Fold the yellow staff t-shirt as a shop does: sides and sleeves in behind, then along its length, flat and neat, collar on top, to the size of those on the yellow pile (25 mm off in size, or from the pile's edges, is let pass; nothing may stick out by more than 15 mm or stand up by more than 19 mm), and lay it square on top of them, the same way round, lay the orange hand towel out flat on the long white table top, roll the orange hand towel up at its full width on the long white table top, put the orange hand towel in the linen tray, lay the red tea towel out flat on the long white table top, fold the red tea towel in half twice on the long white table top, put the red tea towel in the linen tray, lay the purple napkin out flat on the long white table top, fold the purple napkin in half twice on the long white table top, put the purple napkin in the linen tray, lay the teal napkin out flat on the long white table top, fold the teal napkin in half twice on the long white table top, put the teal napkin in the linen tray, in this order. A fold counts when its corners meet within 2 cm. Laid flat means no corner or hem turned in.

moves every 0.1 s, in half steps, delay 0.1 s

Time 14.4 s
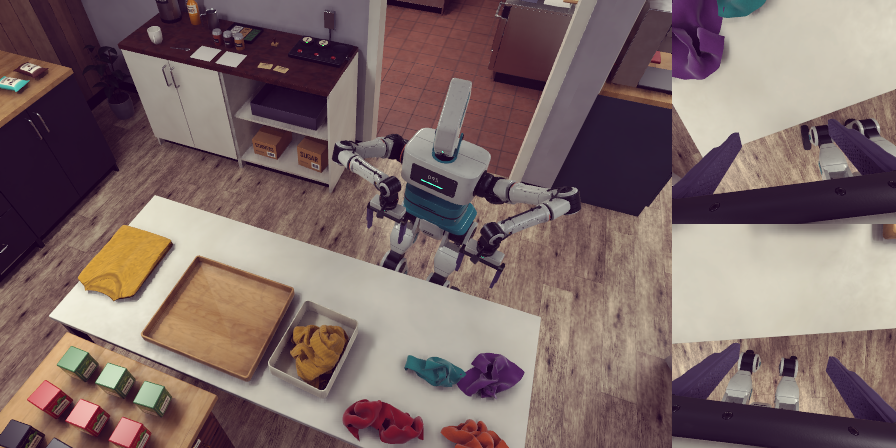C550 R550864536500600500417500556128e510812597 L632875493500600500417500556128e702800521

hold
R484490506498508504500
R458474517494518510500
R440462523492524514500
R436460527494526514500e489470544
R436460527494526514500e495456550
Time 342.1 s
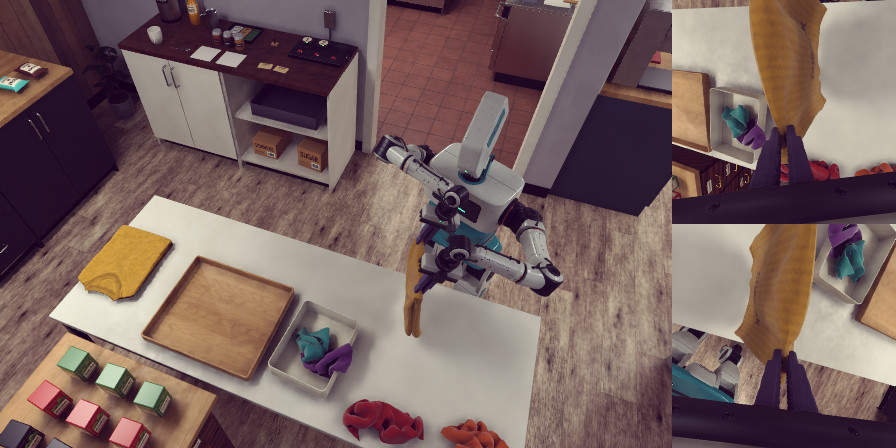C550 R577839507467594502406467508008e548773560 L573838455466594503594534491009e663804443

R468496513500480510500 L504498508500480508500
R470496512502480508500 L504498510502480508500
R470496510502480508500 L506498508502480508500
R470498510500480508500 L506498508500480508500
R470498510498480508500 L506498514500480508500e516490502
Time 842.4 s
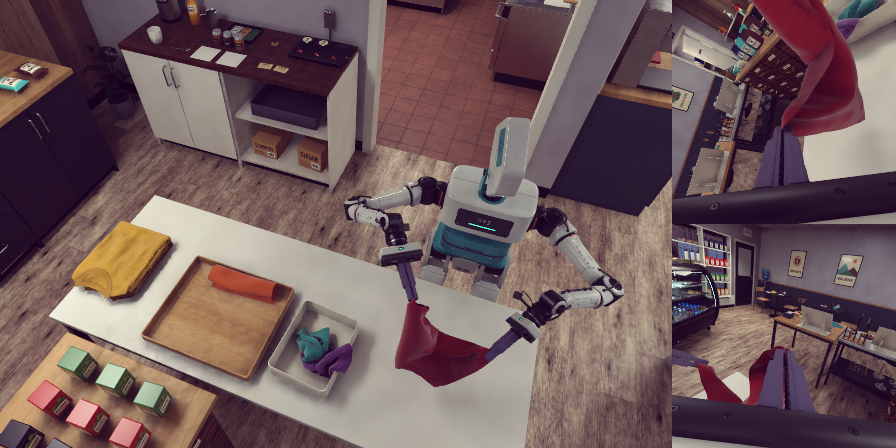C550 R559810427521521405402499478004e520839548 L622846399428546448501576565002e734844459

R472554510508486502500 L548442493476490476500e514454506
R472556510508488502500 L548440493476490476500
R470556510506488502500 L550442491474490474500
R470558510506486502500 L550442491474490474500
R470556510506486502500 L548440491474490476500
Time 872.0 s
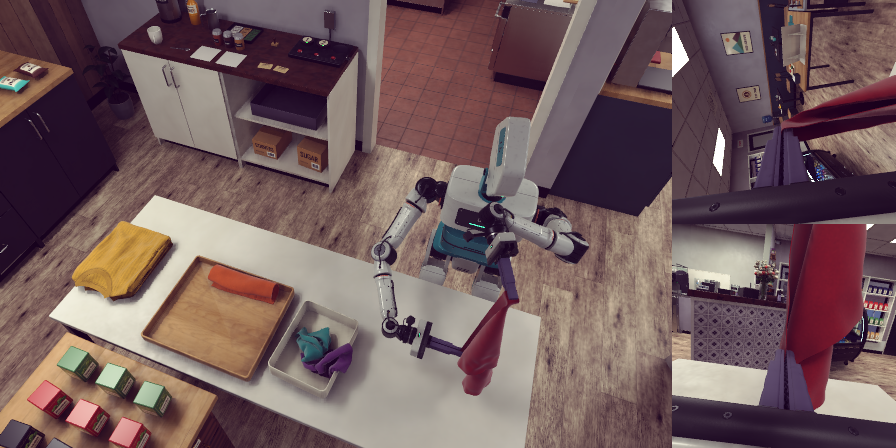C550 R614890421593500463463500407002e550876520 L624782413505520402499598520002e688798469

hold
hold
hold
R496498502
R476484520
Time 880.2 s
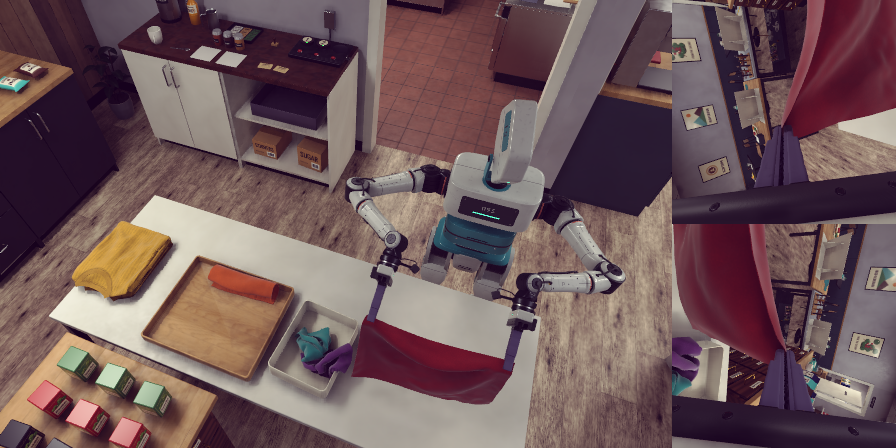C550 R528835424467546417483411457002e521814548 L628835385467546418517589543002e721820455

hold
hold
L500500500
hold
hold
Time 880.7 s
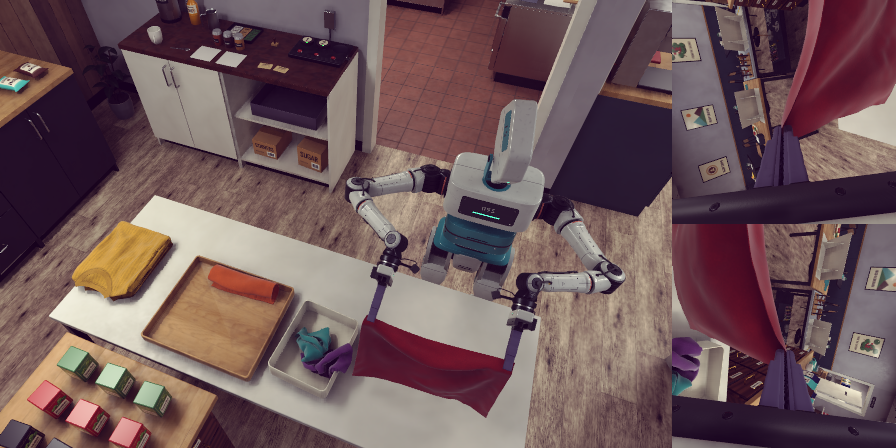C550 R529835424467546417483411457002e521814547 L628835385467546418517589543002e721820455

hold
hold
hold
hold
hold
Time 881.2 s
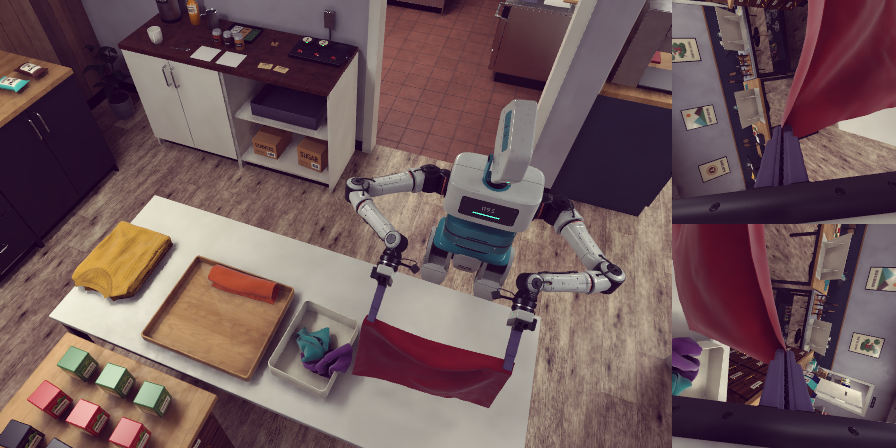C550 R529835424467546417483411457002e521814547 L628835385467546418517589543002e721820455

hold
hold
hold
hold
hold
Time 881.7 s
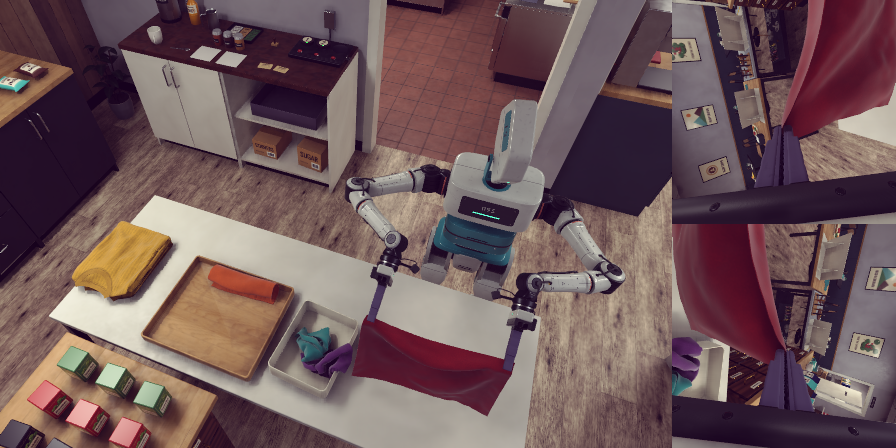C550 R529835424467546417483411457002e521814547 L628835385467546418517589543002e721820455

hold
hold
hold
hold
hold
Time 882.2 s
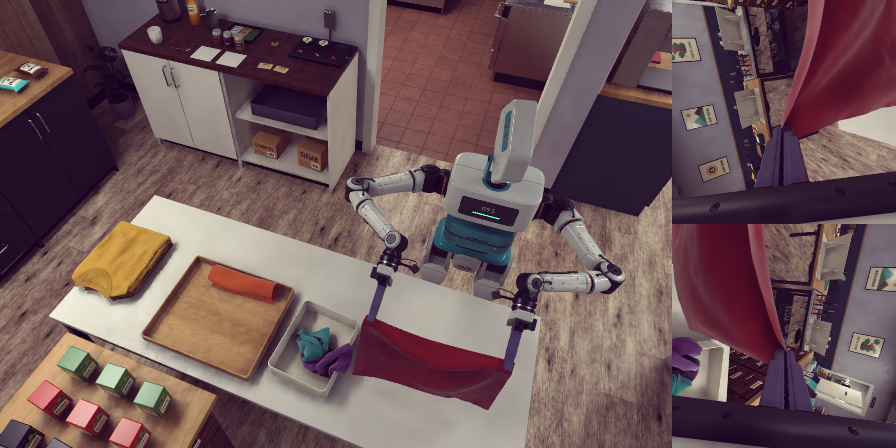C550 R529835424467546417483411457002e521814547 L628835385467546418517589543002e721820455

hold
hold
hold
hold
hold
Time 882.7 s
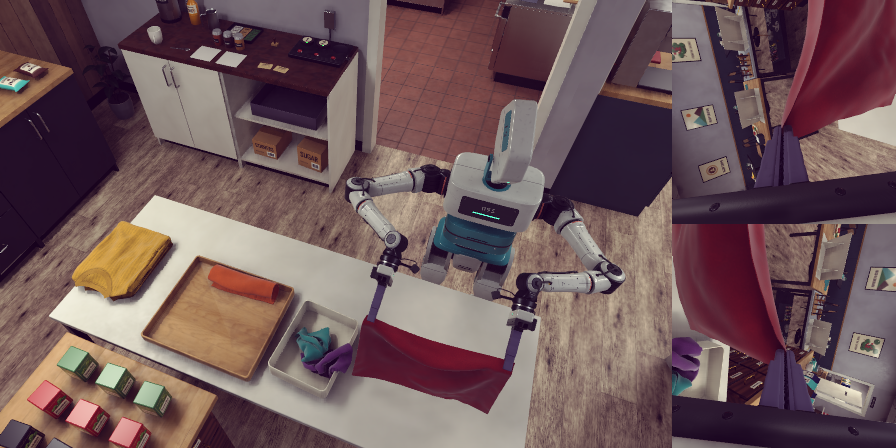C550 R529835424467546417483411457002e521814547 L628835385467546418517589543002e721820455

hold
hold
hold
hold
hold
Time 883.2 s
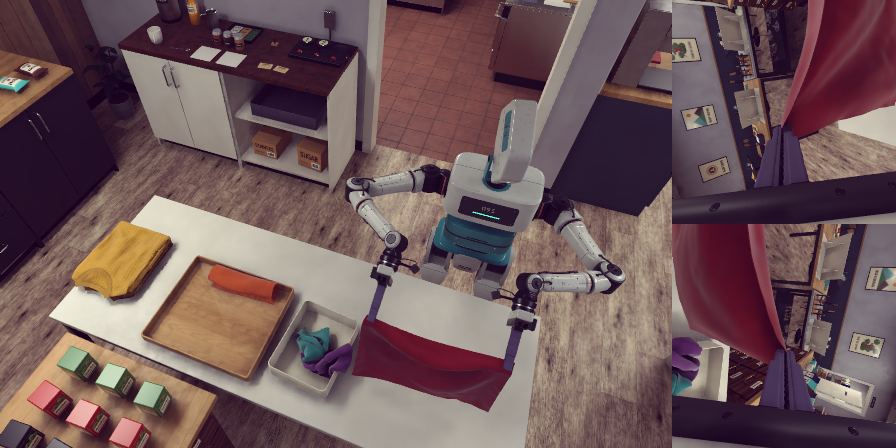C550 R529835424467546417483411457002e521814547 L628835385467546418517589543002e721820455

hold
hold
Re500520494
Re500538490
Re500544490
Re502546488
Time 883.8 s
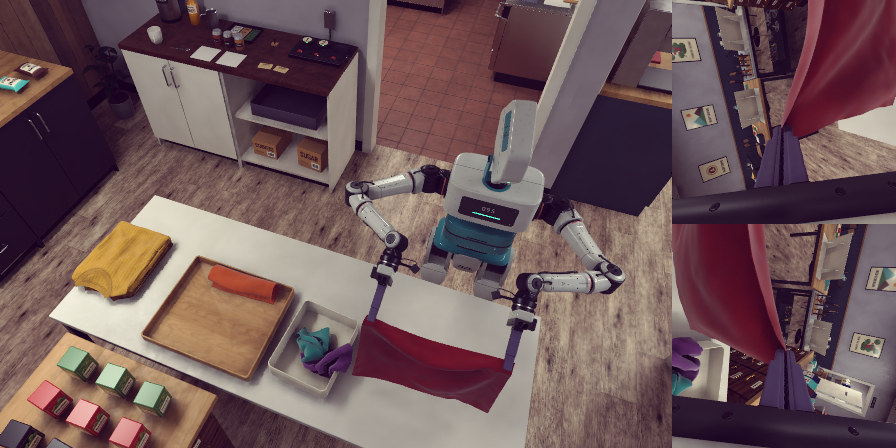C550 R529835424467546417483411457002e521820546 L628835385467546418517589543002e721820455

Re504546486 Le502502500
Re506546488
Re508546488
Re512548484
Re514548482
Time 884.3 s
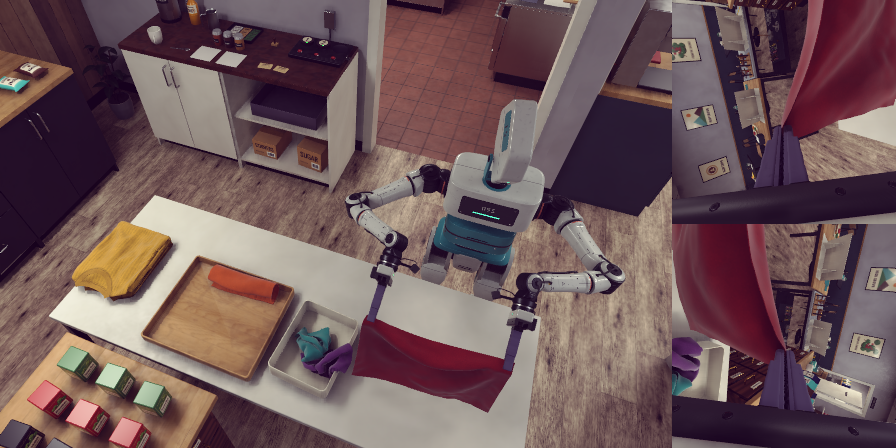C550 R529835424468546417483411457002e523833542 L628835385467546418517589543002e721820455

Re518548480 Le502496500
Re520548480
R500500498e524546478 L502500500
R500512488502500500500e522532476 L504512488502500498500
R502522474 L508522472504500498500
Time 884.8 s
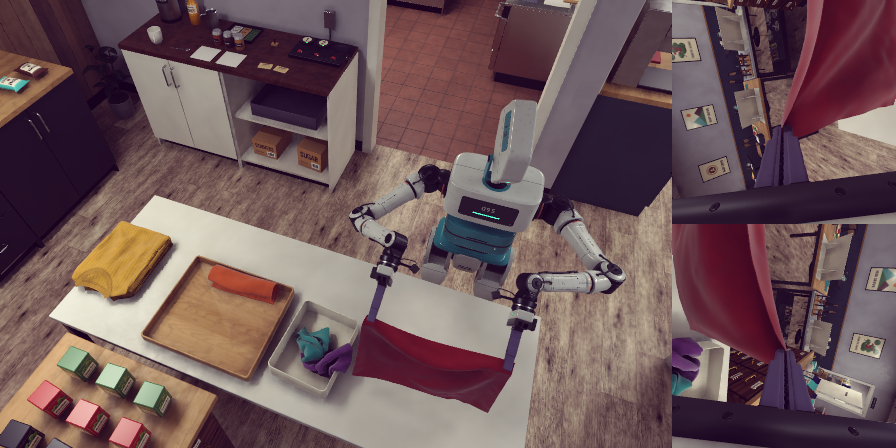C550 R528836423468547418483412456002e528845537 L628836384468547418518588543002e721820455

R503528468504502498500 L509530466504502498500
R506528472504502498500 L511530470504500498500
R512536504504500500500 L516540502504500498500
R519550540504500498500 L519550540504500498500
R521554558504500498500 L523554558504500500500
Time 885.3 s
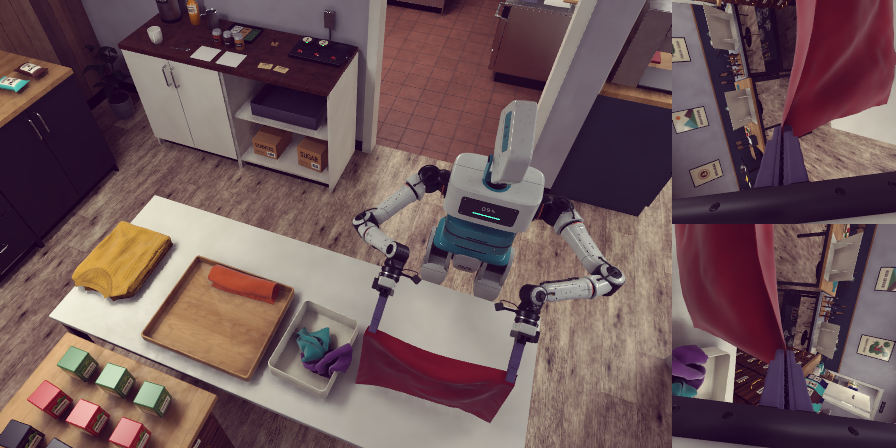C550 R531846422468551420481414453002e529849536 L632846382468550420519586547002e724824456

R523554560504500498500 L525558558506500498500
R523560558504500496500 L525562558508500500500e534518511
R523566560504500494500 L523566562508500502500e536518513
R525566562506500492500 L523566566508500502500
R525566564506498492500 L525564566510500502500
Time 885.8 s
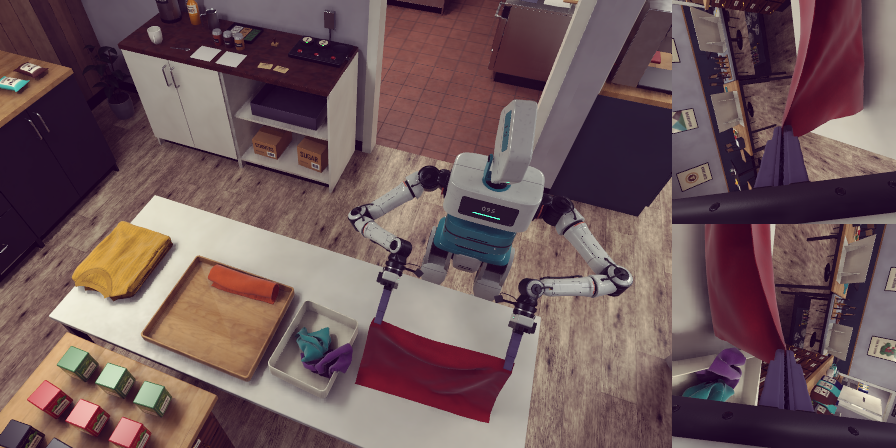C550 R538863438470554422478416450002e526856551 L639863400467555423519584551002e734831459

R525566564506498492500e487510562 L525564562510500502500
R525566564506500492500e489506562 L525564562510500502500
R525566564506500492500e491504560 L525566564510500502500
R523568564506500492500 L525566564508500504500
R525566564504500492500 L525564566508500504500
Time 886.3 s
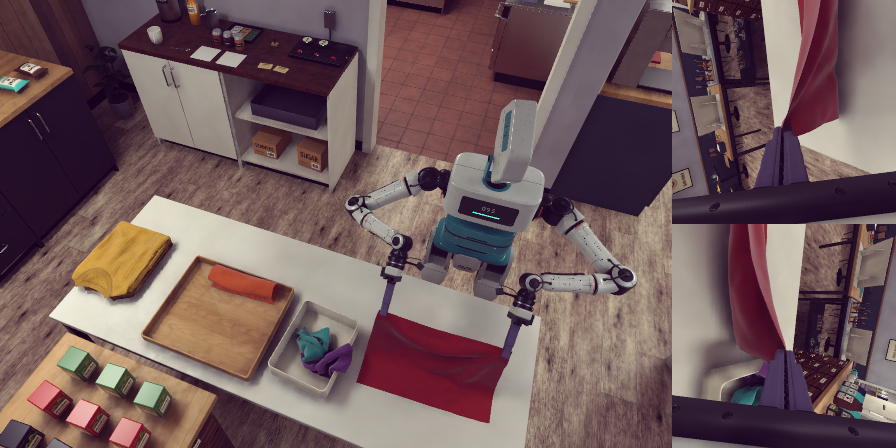C550 R545881456475560424472420447002e523859569 L646881417466560428516580558002e743838464

R527562566504498490500 L527560566510502504500
R527560568504498490500e499492566 L527560566510502504500
R527560568506500490500e509504566 L527562568510502504500
R527562568506500490500e517514570 L527562568510500504500
R525560566504498490500e527522576 L527560568510500504500
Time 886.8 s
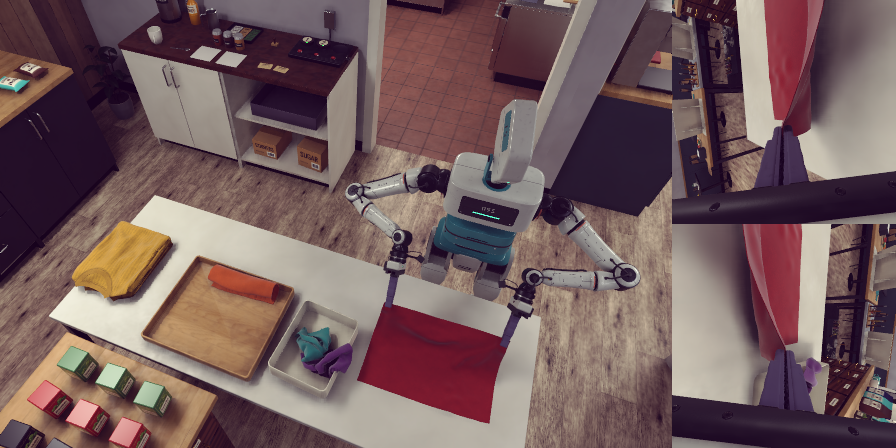C550 R552898474482564426465425444002e525859588 L654898435463565434514575565002e752844472

R525550556502498492500e555560577 L521550556508502504500
R519540544502500494500e583586575 L517538544508502504500
R513538540504500494500e593578568 L515534538508500502500
R513536542504500494500e587554565 L515534540506500502500
R517540552504500494500e575526569 L519540548506502504500
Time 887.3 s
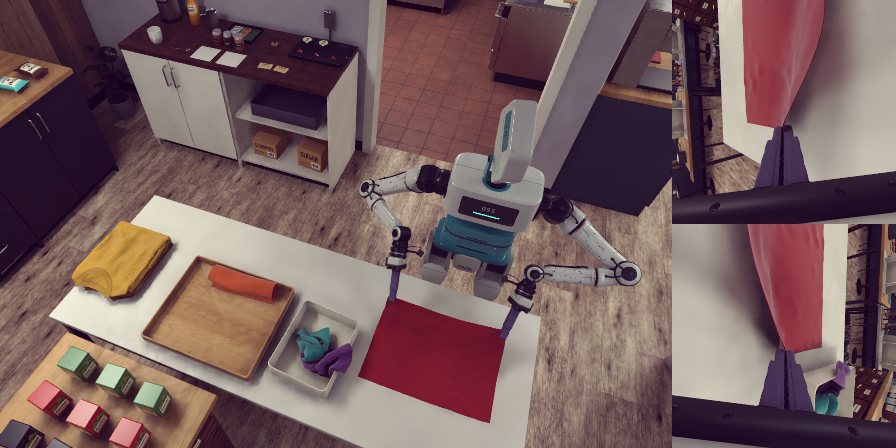C550 R558909487487567427461429442002e545875608 L659909448460568438512571570002e757848478

R523544560502500492500e571506575 L523544558508502506500
R525546562502500490500e575498575 L523546562510502508500
R525546560502498490500e579492569 L523546562510502508500
R523544560504498490500e577484563 L523546562510502506500
R521540554504500490500e567480551 L521540556508502506500
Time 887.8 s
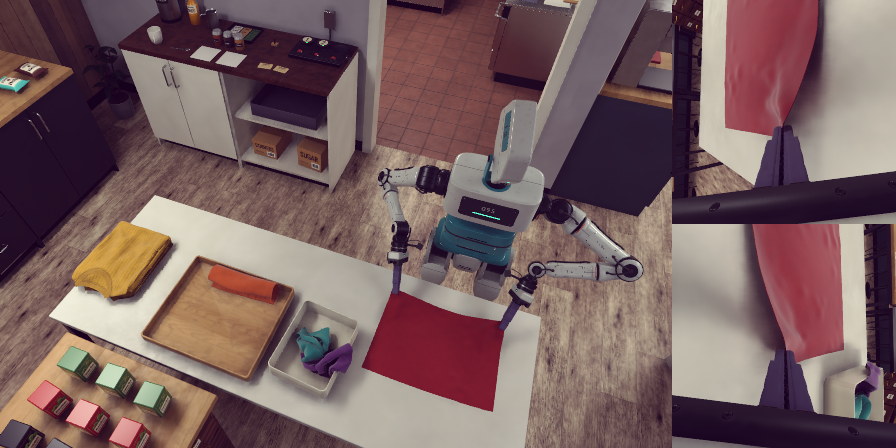C550 R564922504495569428455434440002e566874627 L665921465455570445509565575002e764849486

R515528538502500492500e545484533 L515526540506500504500
R508518524500500494500e524490520 L510516524506500502500
R506512518502500494500e516490516 L506510518506502502500
R506508516502498494500e512490512 L506508516504502504500
Re506494506
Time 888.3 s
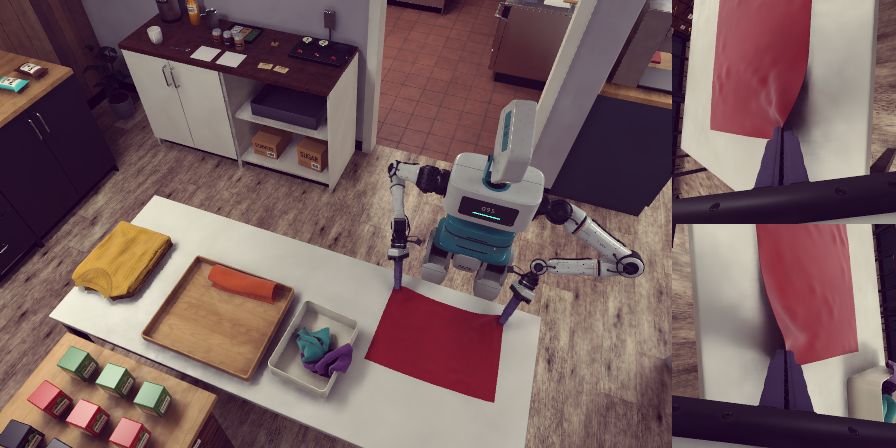C550 R567927511499570429452438439002e574870633 L668926472452571449508562578002e767849490

R502502502500500500500
L500500500
hold
hold
hold
R494500502 L506500498
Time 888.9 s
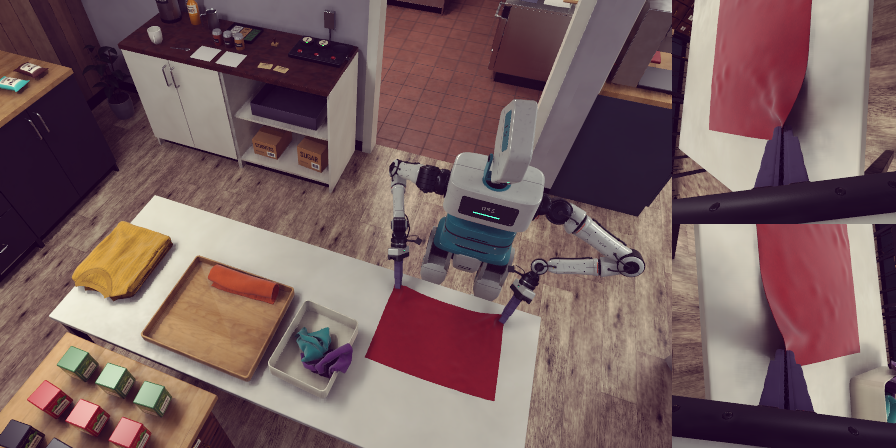C550 R567927511499570429452438439002e574870634 L668926473451571449508562578002e767849490

R488502504e498496504 L512502496
R484502506e502498504 L516502494
R484500506500500500507e504498504 L514500494500500500515
L508498496498498500507
R496498502500500500516 L504498498498498500516
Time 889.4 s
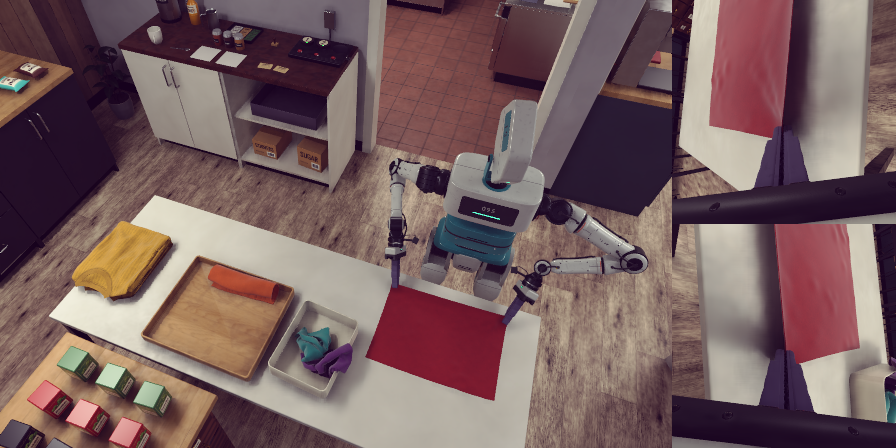C550 R564927513500570429452438439002e574869634 L671926471452570448507562578002e769846491

R498498500 L502498500500500500500
R498496502500500500512 L504496500502500500517
R486496510500500498500e496490506 L518494498504502502500
R470496518502498496500e488480510 L534494493504502502512
R464496523502498494500e474470510 L542494493504502502500
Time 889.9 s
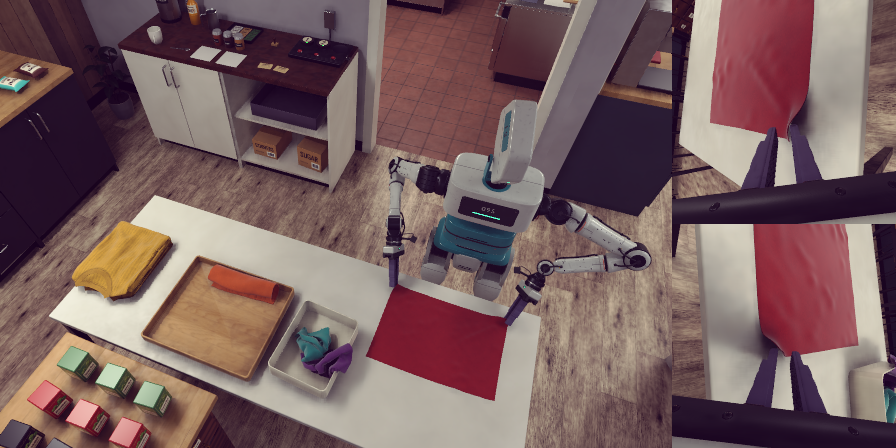C550 R561926515501571429451439438019e573867636 L675925471451571450507561579020e773840494

R464492517504498494507e472476504 L538492487506502502506
R468482483508498498500e458512475 L513484462508502496500
R473472444512496502506e431542437 L487474438508504490506
R471468426516496504500e411544413 L473468428508504488500
R469466427516496504506e402528402 L471466428510504486506
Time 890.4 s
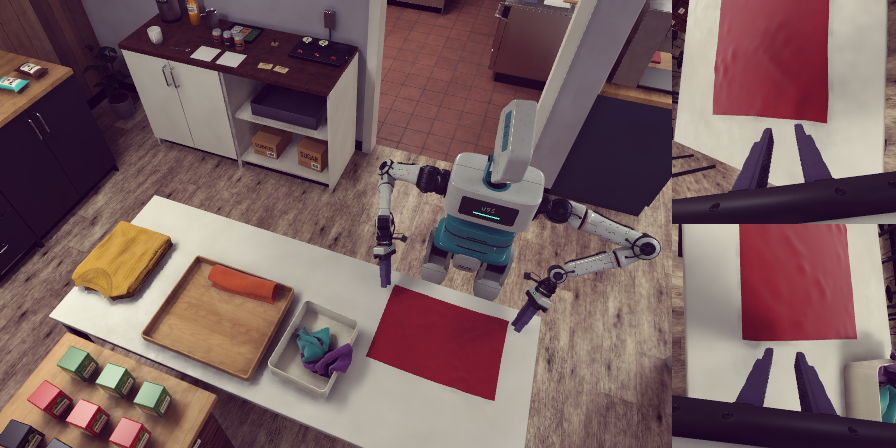C550 R552921507504577436452445431032e557870625 L677920459454577456512555582032e774834495

R471464428516496504500e404512396 L471466430510504486500
R473466428516496504503e408498392 L469470433510504488503
R477478428516496504500e418486389 L467480437510504486500
R483490430516498504500e446500389 L463492441512504486500
R485494428518498504500e484530378 L459496439512504486500
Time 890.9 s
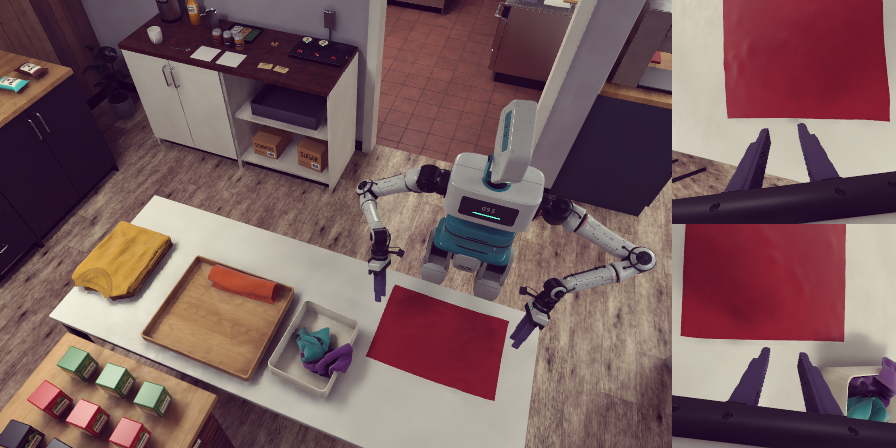C550 R545914488503586449456456422041e534871595 L668913440463586466523544587041e763837480

R487492420520496502500e502536364 L457496433514502484500
R487490414520494502505 L455494429514502482505
R485492412520496504500 L453494429514504482500
R485490412520496504500 L455494429514504482503e403490444
R485490414522496504500 L455494427514504482500
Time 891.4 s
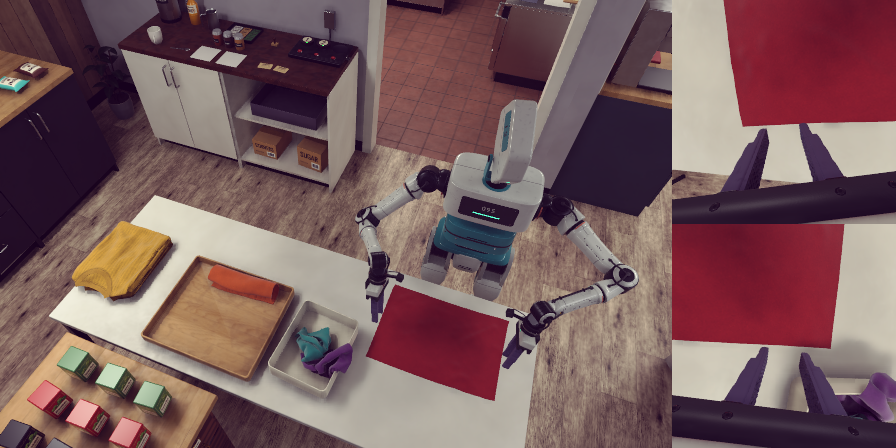C550 R541913466503595469460473412046e536874557 L655911421477595479532527591049e739837462

R487492434516498504500 L465494443510502488500
R493494468 L484498474504500494500
R498496492498500502505
hold
hold
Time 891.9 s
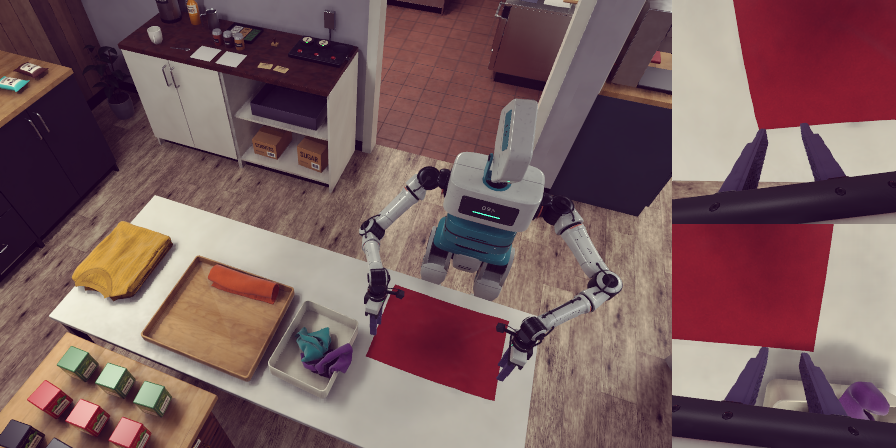C550 R539911457502597476462479410046e538870544 L650910414483597484535521591049e727836457

hold
R500500500500500500505
R500498500500500500497
R500500500
hold
hold
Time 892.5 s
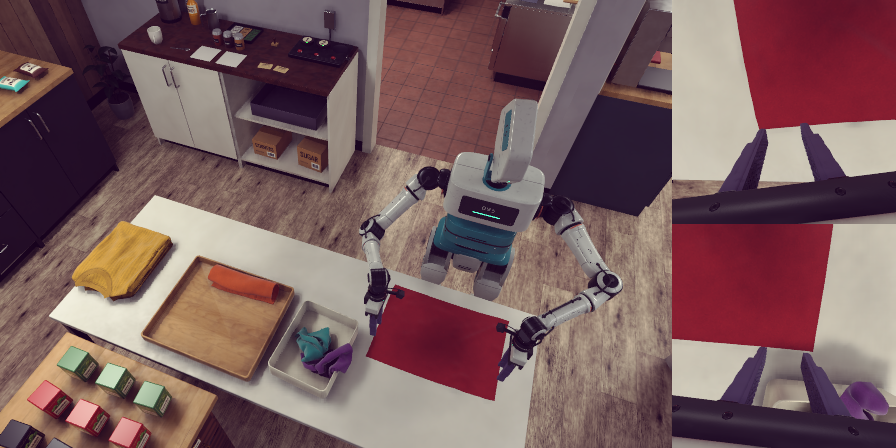C550 R539911457502597476462479410048e538870544 L650910414483597484535521591049e727836458

hold
R496518480508500500500 L492518482506500494503
R491536458518500502500 L483536466512500488500
R489542446520500502500 L479544460514502486500
R489540448520498502503 L479542462512502486494
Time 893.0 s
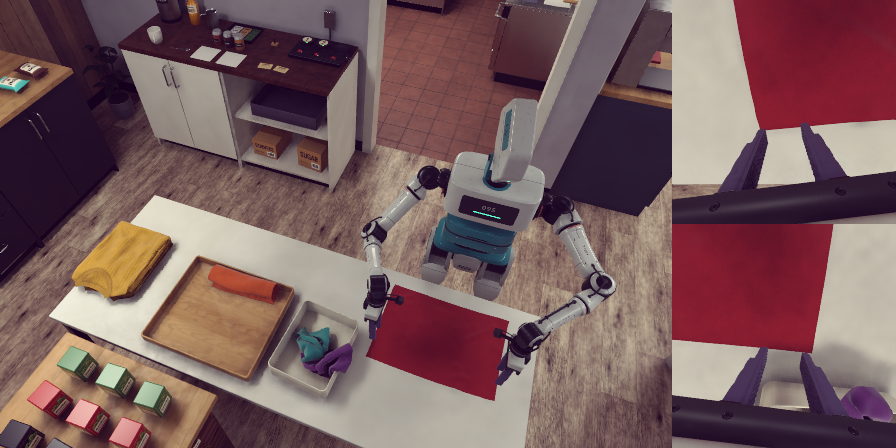C550 R538917451502599485462486408048e543865532 L648915409489599490536513592052e714838455

R491534456516498504500 L481534468510500486500
R491528462514500504500 L486530470508500488500
R491526468512500502495 L488526474508500490504
R496526482 L494526486
R498526494 L498526496
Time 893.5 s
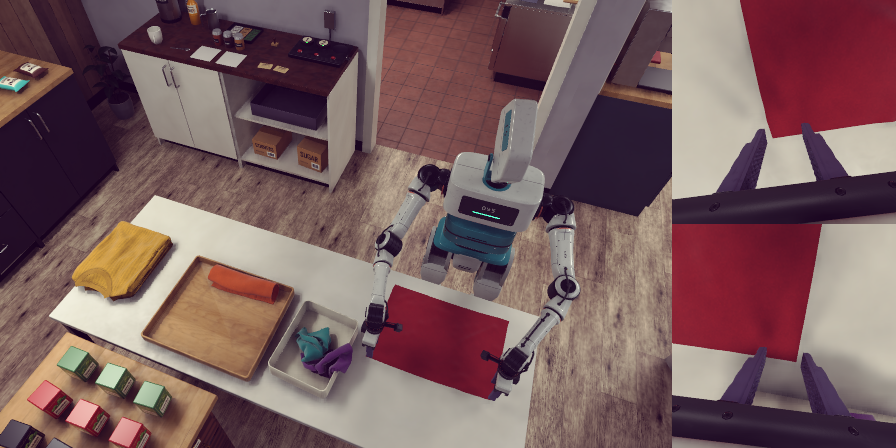C550 R536925441501600499463500407051e555853513 L644924401499600501537500593052e689842458

R498528500498500502505 L502526498
R500524500 L500524498
R500514498 L502516498
R502504500500500500492 L500504500500500500493
R502500504 L502500504
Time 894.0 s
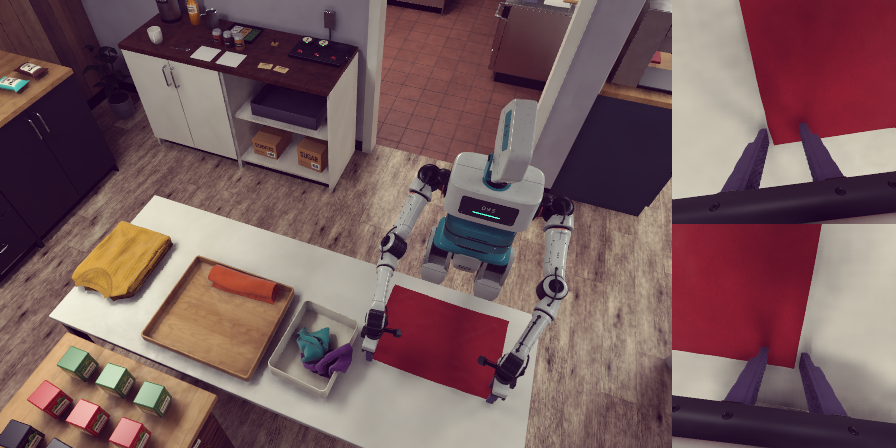C550 R535931441500600499463499407039e556854513 L644930401500600500537500593039e686845459

R502500506500500500493 L502500506500500500492
R502500508 L504500506
R504500508500500500493 L504500508500500500493
R502500508 L502500508
R504500508500500500492 L502500508500500500493
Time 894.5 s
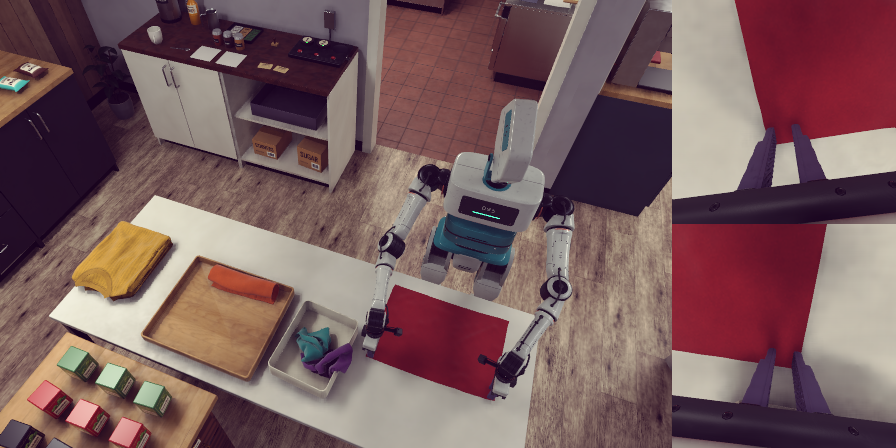C550 R536931442500600499464499407024e554857516 L645930403500600500537501593024e691845458

R504502508 L502500508
R504500508500500500493 L504500508500500500493
R502500508 L504500508
R502500508502500500491 L502500508500500500490
R504500508 L502500508
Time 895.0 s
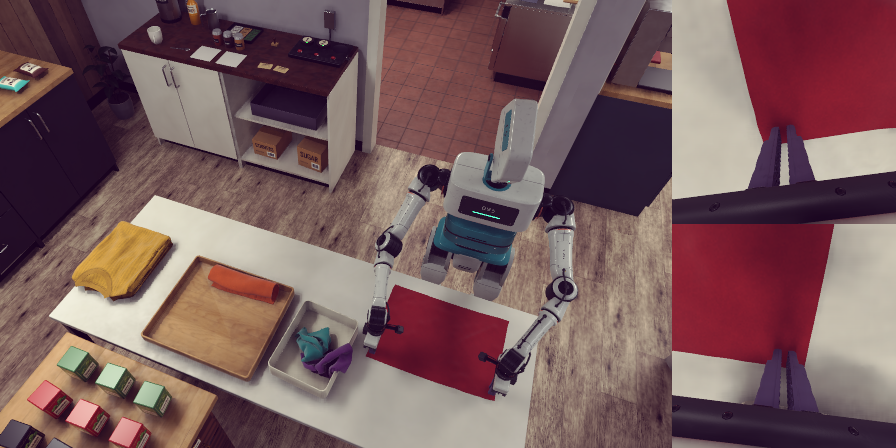C550 R537931444500600499463499407000e552860518 L645930405500600499537501593000e695845457

R504500506 L504500508
hold
hold
hold
R500500500
